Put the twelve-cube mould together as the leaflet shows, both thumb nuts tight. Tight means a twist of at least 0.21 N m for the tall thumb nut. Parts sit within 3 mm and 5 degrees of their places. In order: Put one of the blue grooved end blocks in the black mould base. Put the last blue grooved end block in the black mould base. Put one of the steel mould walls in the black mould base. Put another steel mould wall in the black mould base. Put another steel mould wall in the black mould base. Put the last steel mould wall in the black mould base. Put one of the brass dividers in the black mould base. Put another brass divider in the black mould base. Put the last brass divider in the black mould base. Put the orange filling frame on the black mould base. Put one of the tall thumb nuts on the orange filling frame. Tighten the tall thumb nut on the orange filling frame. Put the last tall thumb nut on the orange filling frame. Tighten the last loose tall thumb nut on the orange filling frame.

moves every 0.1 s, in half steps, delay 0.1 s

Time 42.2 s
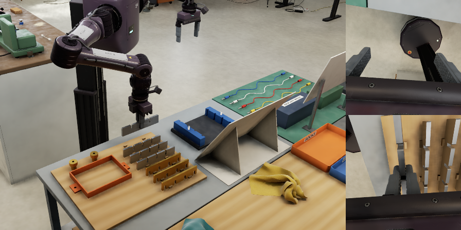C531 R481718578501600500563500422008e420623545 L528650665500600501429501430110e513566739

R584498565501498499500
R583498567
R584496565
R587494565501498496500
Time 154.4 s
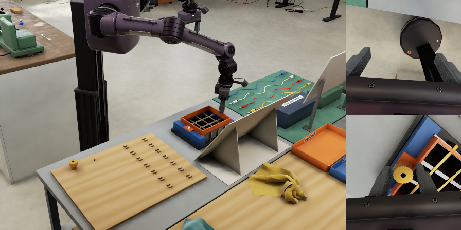C531 R572721624500600500493500400043e507619602 L528650665500600501429501430110e513565739

R497494500500388500500e503504508
R494498500500388500500e502506507
R496500499500396500460e503508506
R497498500500426500460
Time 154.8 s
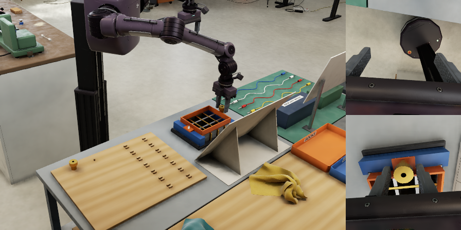C531 R572721624500600500576500435043e507619602 L528650665500600501429501430110e513566739

R497498500500460500460
R497498500
R496498499500496500465
R497498500
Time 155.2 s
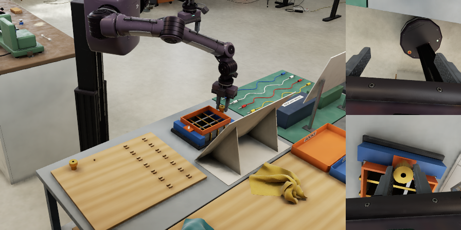C531 R572721624500600500587500450031e507618603 L528650665500600501429501430110e513566739

hold
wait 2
R497498500501548499500
R497498500501596499500
R497500500500612500500
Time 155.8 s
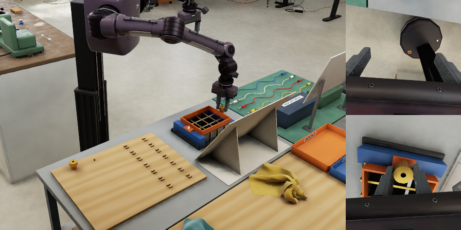C531 R572721624500600500579500439031e507619602 L528650665500600501429501430110e513566739

R497500500500610500500
R497498500500610500500
R497498500500612500500
R497498500500612500500
